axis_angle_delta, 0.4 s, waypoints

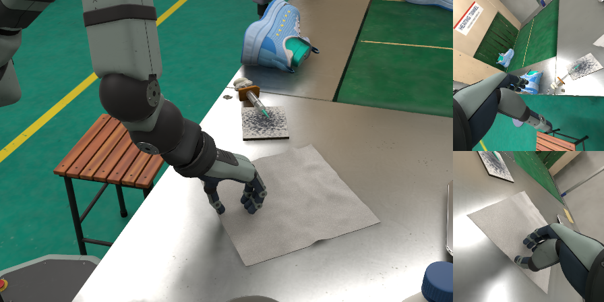R 371 -402 18, 2 -1 -100, 100 -8 2, 28, tips 13 20 104, 18 60 105, 4 60 105, -10 60 102. L 434 -49 235, 0 0 -100, -100 0 0, 81, tips 13 10 103, 18 -89 104, 3 -89 105, -11 -90 102. Camera 130 -946 543, 32 75 -58, 90 -43 -5

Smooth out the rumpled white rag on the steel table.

right position: 0.0 0.2 -0.6; gripper: 2.5; thumb: -0.1 0.0 0.0; index: 0.0 -0.1 0.1; middle: 0.0 -0.1 0.1; ring: 0.0 0.0 0.0
left position: 0.0 0.0 0.0; rotation: -0.70 -0.71 0.03 0.1
